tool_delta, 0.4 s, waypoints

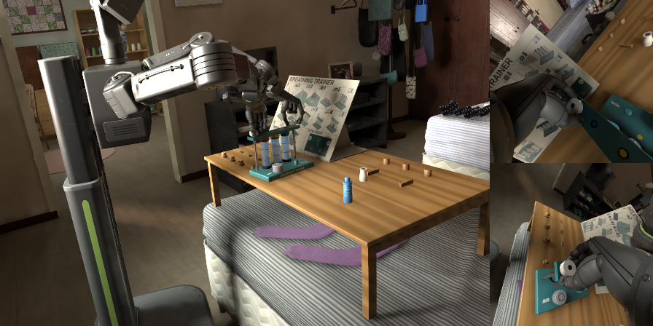R -4 323 1291, 0 100 -3, 7 3 100, 27, tips 13 19 104, 18 59 105, 3 59 105, -11 59 102, -23 60 92. L 134 324 1389, -1 100 -1, -96 -1 -28, 28, tips 13 -18 104, 20 -59 106, 5 -59 106, -8 -33 55, -18 -32 50. Base. Camera 698, -3 31 95, 99 10 0

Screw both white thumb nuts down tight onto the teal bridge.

R501501499497501478496t500501500i499500500m500498500r500494500l500494500 L502500499501499478481t500501500i500510500m500506500r500500501l500500501 B500500500
